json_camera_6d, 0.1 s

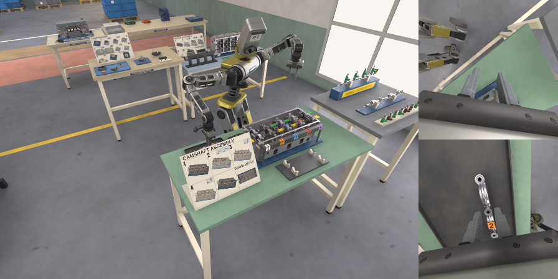R -3 26 1585, 2 78 63, -47 -54 69, 24. L 635 -483 1784, 3 78 62, 91 24 -34, 34. Base. Camera 1042, -3 -78 -62
{"right": {"position": [-0.003, 0.026, 1.585], "rotation": [-0.881, 0.311, -0.357, -0.473, -0.543, 0.694], "gripper": 0.024}, "left": {"position": [0.635, -0.483, 1.784], "rotation": [0.411, -0.575, 0.708, 0.911, 0.237, -0.337], "gripper": 0.034}, "base": [0.000, 0.000, 0.000]}

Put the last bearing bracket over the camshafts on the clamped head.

{"right": {"position": [-0.002, 0.037, 1.594], "rotation": [-0.882, 0.310, -0.356, -0.471, -0.542, 0.696], "gripper": 0.024}, "left": {"position": [0.635, -0.483, 1.784], "rotation": [0.411, -0.575, 0.707, 0.911, 0.237, -0.337], "gripper": 0.034}, "base": [0.000, 0.000, 0.000]}
